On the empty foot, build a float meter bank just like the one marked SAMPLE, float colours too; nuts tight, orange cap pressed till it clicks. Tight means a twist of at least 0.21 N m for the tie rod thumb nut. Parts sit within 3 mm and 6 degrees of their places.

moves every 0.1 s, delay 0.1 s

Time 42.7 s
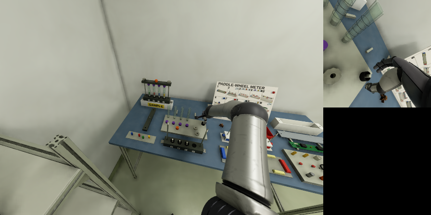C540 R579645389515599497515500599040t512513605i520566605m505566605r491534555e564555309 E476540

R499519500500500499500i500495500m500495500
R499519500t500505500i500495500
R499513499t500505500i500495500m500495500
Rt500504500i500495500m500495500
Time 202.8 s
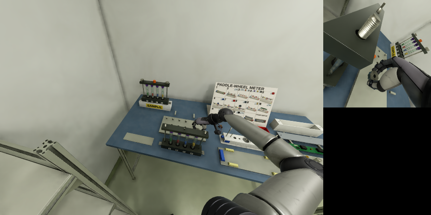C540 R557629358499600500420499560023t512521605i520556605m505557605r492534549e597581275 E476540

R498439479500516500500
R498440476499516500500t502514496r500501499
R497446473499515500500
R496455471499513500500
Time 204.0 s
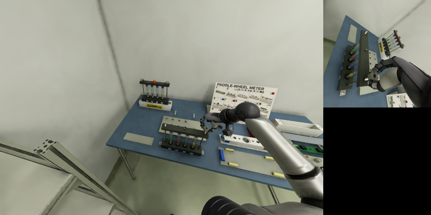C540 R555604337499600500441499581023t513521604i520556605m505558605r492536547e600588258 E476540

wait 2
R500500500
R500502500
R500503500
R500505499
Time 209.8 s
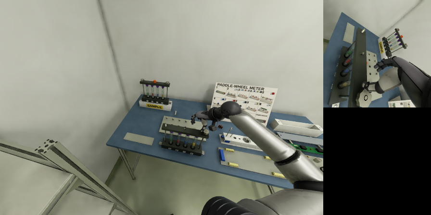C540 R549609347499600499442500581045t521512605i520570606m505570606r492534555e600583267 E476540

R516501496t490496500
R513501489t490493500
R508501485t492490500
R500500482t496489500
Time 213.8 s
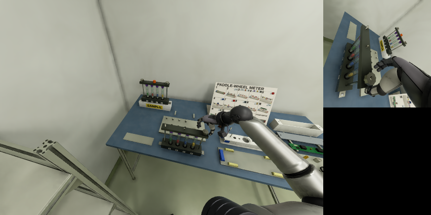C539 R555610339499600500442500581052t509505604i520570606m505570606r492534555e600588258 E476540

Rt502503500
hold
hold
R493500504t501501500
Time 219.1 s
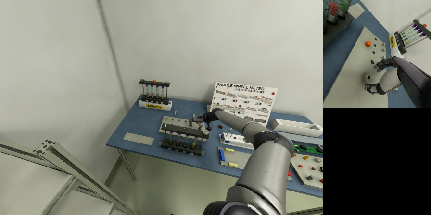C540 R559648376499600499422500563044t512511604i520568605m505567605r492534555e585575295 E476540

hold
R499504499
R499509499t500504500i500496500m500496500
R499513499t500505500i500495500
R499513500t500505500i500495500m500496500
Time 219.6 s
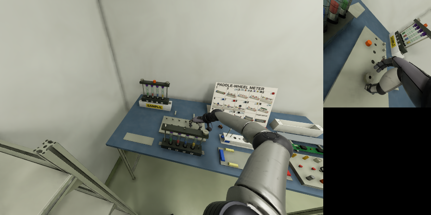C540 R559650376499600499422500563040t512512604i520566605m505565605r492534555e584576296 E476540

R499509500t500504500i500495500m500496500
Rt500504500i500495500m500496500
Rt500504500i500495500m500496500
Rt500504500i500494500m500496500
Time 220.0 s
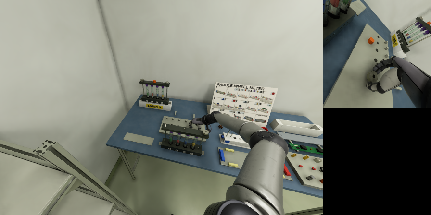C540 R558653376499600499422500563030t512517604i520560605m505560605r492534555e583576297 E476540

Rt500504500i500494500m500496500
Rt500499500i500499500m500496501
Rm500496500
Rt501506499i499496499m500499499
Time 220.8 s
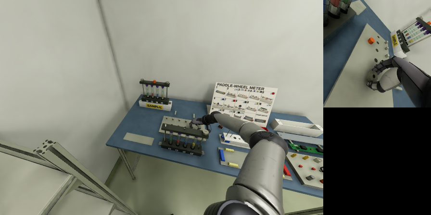C540 R558653376499600499422500563024t512519604i520556606m505556605r492534554e583576297 E476540

R494462496i499493498r500500498
R491447495r500500498
R488438493t501510498r500500498
R486436492t501511497m500496498r500500498
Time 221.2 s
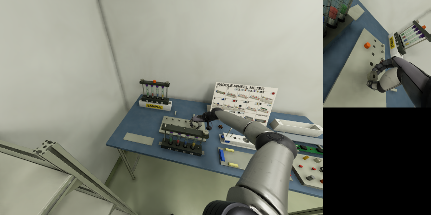C540 R556641375499600499422500563024t512520604i520556605m505556605r492534551e588573292 E476540

R485440492t501513497i499492498r500500498
R483446492r500501498
R479452490
R474456487r500501499
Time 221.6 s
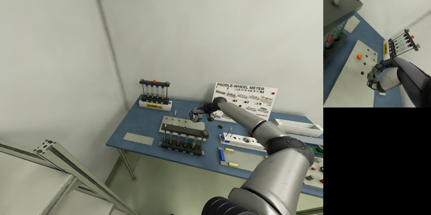C540 R552622372500600500422500563023t512520604i520556605m506556605r492534548e590572288 E476540

R468459483
R461463479
R454467477t502513497r500501499
R450473475
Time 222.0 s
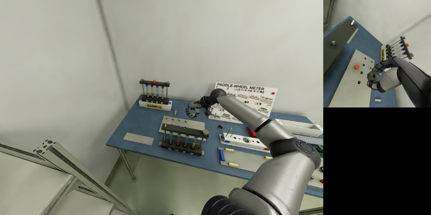C540 R541609367500600499422500563023t512520604i520556605m506556604r492535548e591570287 E476540

R446479474
R443482473
R441485472
R442486471e488488514
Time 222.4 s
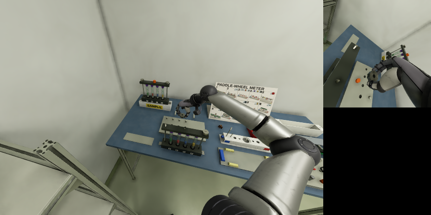C540 R523602359500600499422500563023t512520604i520556606m506556604r492536547e589567290 E476540

R448490473
R458496478
R470504485
R482513491
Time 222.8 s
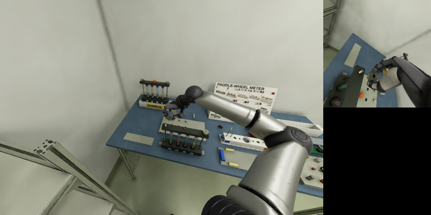C540 R508599351500600499422500563023t512520604i520556606m506556604r492536547e586564293 E476540

R491515495
R496511498
hold
hold
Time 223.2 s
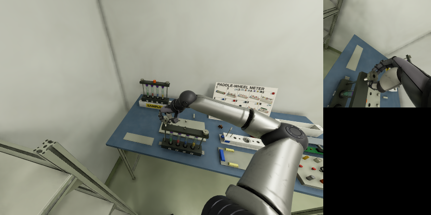C540 R504603349500600499422500563023t512520604i520556606m506556604r492536547e584563295 E476540

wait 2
R500500499
R501500499500500501500
R501502499
R501503499
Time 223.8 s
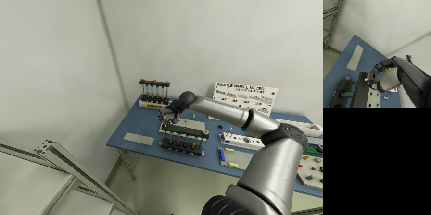C540 R504603349499600499422500563023t512520604i520556606m506556604r492536547e585564294 E476540

R500505499
R500506499
R499506499
R499506500
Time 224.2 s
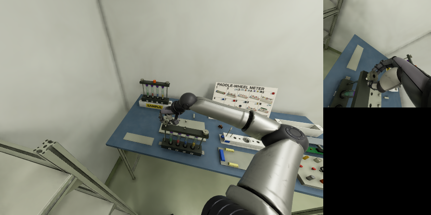C540 R504605349499600499422499563023t512520604i520556606m506556604r492536547e585564294 E476540

R499506500
R499506500
R499504499
hold
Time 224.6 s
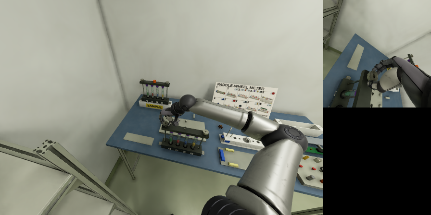C540 R504607349499600499422499563023t512520604i520556606m506556604r492536547e585565294 E476540

hold
hold
R500500499500499500500t502510498i499494498m500497499
Rt501503500i500498500m500499500
Rt500499500i500501500m500501500
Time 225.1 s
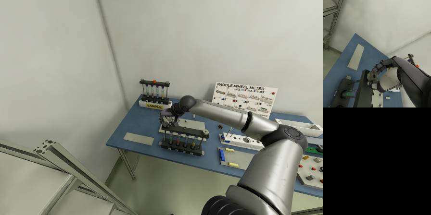C540 R504608349498600499422499562024t512520604i520556605m506556604r492536547e585565294 E476540

R499499499500499499500t500498500i500502500m500502500
Rt500497500i500503500m500503500
Rt500496500i500504500m500504500
Rt500489500i500512500m500511500r500499504
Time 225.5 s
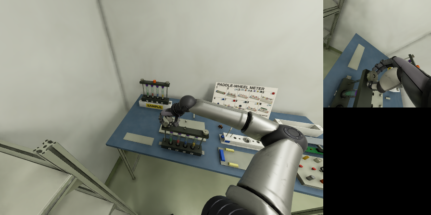C540 R504608349499600499421500562029t512517604i520559606m506559605r492536547e585565295 E476540

Rt500491500r500498505
Rm500507500r500498506
Rr500499505
R496500501
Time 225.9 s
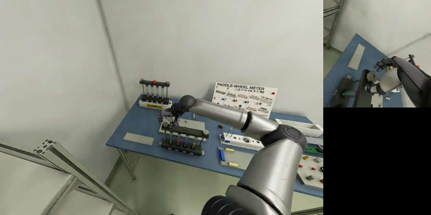C540 R504608349499600499421500561049t512508604i520570606m506570605r492534553e585565295 E476540

R486501505
R479502508
R479502506
R482501502
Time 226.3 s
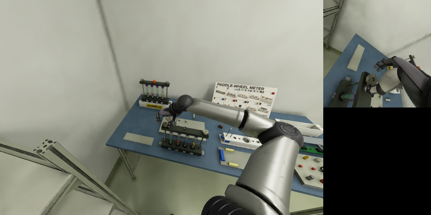C540 R500609351499600499421500561053t512504604i520571606m506570605r492534555e581562298 E476540

R484500501t501507500
R484499504t501510500
R485500509t500511500
R490500513t498512500
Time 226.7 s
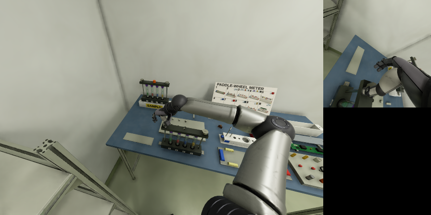C539 R495609352499600499421500561056t515502604i520571606m506570605r492534555e577560301 E476540

R496500515t496511500
R503500516t495507500
R509500514t495503500
R513499509t497499500
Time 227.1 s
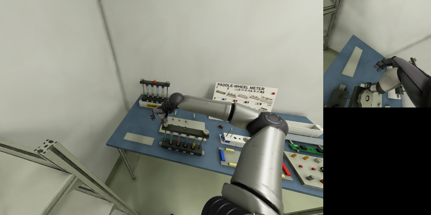C540 R495609356499600499421500562043t513515604i520571606m506570605r492534555e576559302 E476540

R514499503t499496500
R514499497t500494500
R511500492t501493500
R508500486t502490500
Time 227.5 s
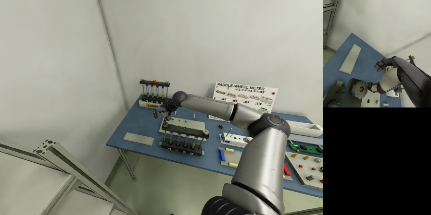C540 R499609358499600499421500561042t511516604i520571606m506570605r492534555e579561300 E476540

R502500482t503489501
R497500480t505488501
R490499481t508490501
R485498485t512495500
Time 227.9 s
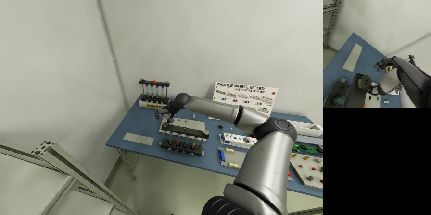C540 R500609353499600499421500561054t504504604i520571606m506570605r492534555e580562298 E476540

R482498493t513502501
R482499500t510506501
R485500507t504508500
R491500511t500508500
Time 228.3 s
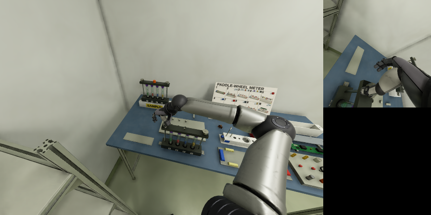C540 R496609352499600499421500561056t518502605i520571606m506570605r492534555e578560301 E476540

R497499513t499506500
R502498514t497504500
R508499513
R512500510t494501500
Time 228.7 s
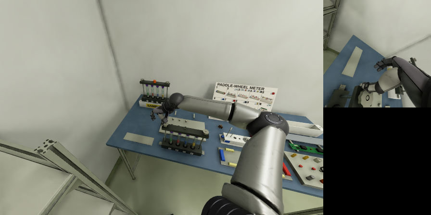C540 R495609356499600499421500562048t520510604i520571606m506570605r492534555e576559303 E476540

R516501505t492499500
R516501499t491496500
R514501492t491492500
R509501486t493489500
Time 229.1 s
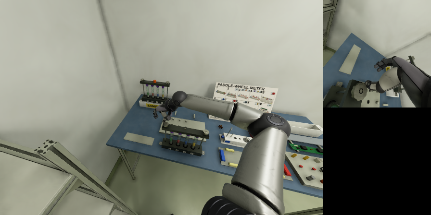C540 R499608358499600499421500562041t513517604i520571606m506570605r492534555e578560300 E476540

R503501481t497487500e510508493
R497500480t501488500
R491500482t505491501
R487499487t507495501
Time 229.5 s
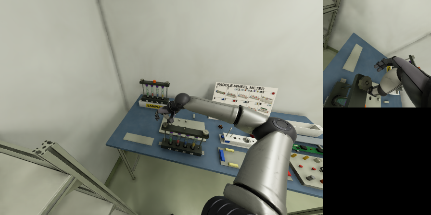C540 R500609353499600499421500561054t504504603i520571606m506570605r492534555e580562298 E476540

R483499493t510500501
R482499499t510505501
R483499506t508509501
R488500512t503511501
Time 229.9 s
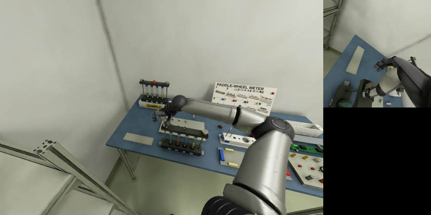C539 R495609352499600499421500561059t515498604i520571606m506570605r492534555e577561301 E476540

R496500515t500510500
R503500515t498508500
R509500513t495505500
R513501510t494502500
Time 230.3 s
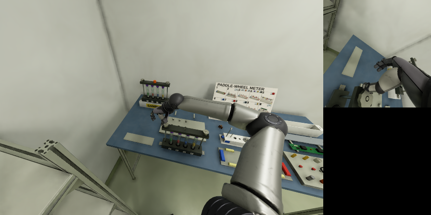C540 R495609356499600499421500562046t519512604i520571606m506570605r492534555e576560303 E476540

R515501505t493498500
R516501499t493495500
R513501492t494493500
R509500486t497491500
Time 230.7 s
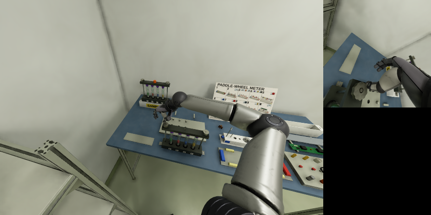C540 R499609358499600499421500562041t513516604i520571606m506570605r492534555e578561301 E476540

R502500481t499489500
R496499480t503489500
R490499482t505492500
R486499486t509495500
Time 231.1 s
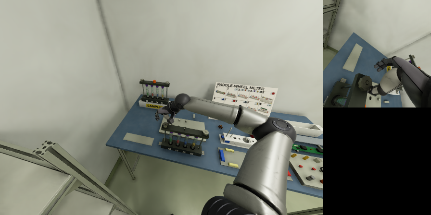C540 R500610353499600499421500561053t504505603i520571606m506570605r492534555e580562298 E476540

R483499492t511500501
R481499498t513504501
R483500506t509509501
R489501512t503510500
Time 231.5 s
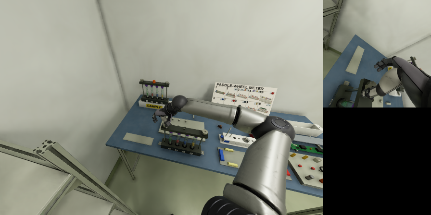C539 R495609352499600499421500561058t516500604i520571606m506570605r492534555e577560302 E476540

R497500515t500509500
R504499514t497505500
R509499513
R513500510t494500500
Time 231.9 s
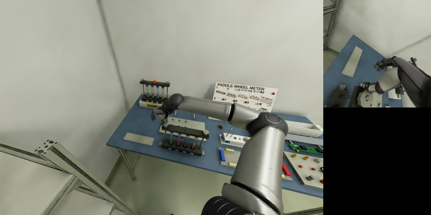C540 R495609356499600499421500562046t520511604i520571606m506570605r492534555e576560303 E476540

R516501505t492497500
R517501498t491495500
R517501491t492492500
R515500484t495490500
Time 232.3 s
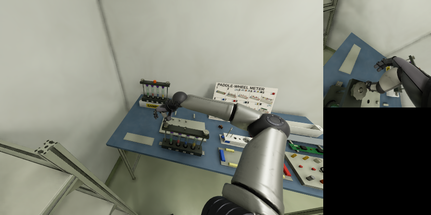C540 R500610358499600499421500562042t512516604i520571606m506570605r492534555e579561300 E476540

R510500475t498489500
R506499474t501493500
R502499481t503498501
Rt504502501
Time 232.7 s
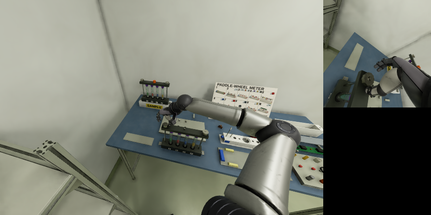C540 R503610352499600499421500561052t508505604i520571606m506570605r492534555e582563297 E476540

R499500497
R499500499t502503500
hold
hold
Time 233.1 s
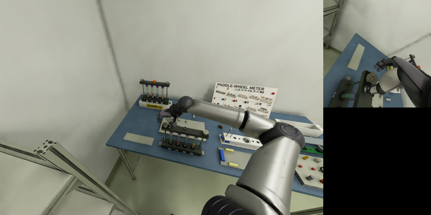C540 R503610350499600499421500561050t512508605i520571606m506570605r492534555e584564296 E476540

R494499501
R487499504e491498509
R483500504
R483500501
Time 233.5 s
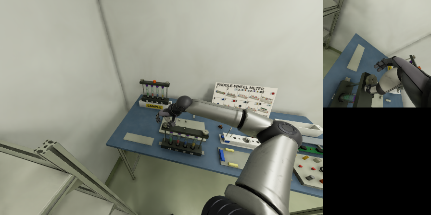C540 R500610351499600499421500561054t512504604i520571606m506570605r492534555e581563298 E476540

R484499500
R483499502t501508500
R485499507t501510500
R487500511t500512500
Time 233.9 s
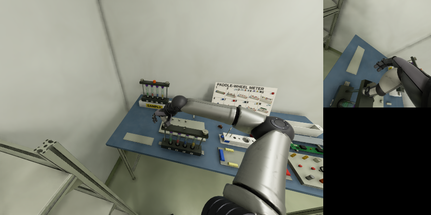C539 R496610351499600499421500561056t514501604i520571606m506570605r492534555e579562300 E476540

R493500515t498512500
R499500516t496509500
R506500515t495505500
R511499511t495501500
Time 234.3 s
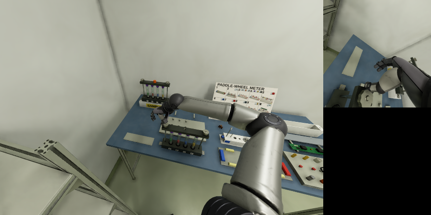C540 R495610356499600499421500562043t514515604i520571606m506570605r492534555e576560302 E476540

R514499506t496498500
R514499501t499495500
R512500495t500493500
R510500489t501491500
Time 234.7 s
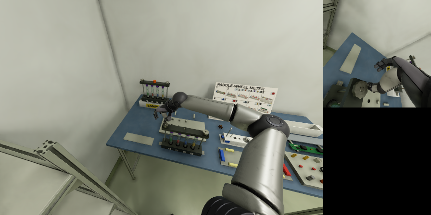C540 R499610358499600499421500561042t511516604i520571606m506570605r492534555e577561301 E476540

R505500484t502490500
R500500480t504489501
R493500481t506490501
R488499483t510493501
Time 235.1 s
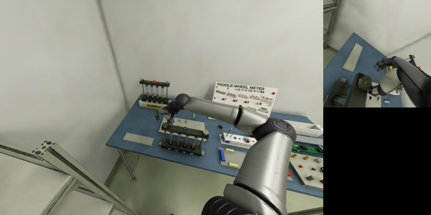C540 R500610353499600499421500561054t504504604i520571606m506570605r492534555e580562298 E476540

R483499489t512499501
R481499496t511505501
R483499504t508508501
R488500510t503509500
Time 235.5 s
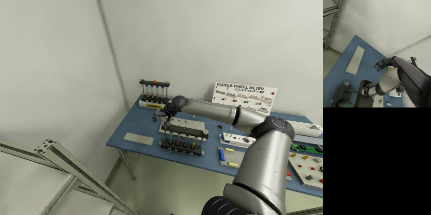C540 R496610352499600499421500561055t518502605i520571606m506570605r492534555e578561301 E476540

R494500513t500507500
R500499514t498505500
R505499513t496504500
R511500512t495502500
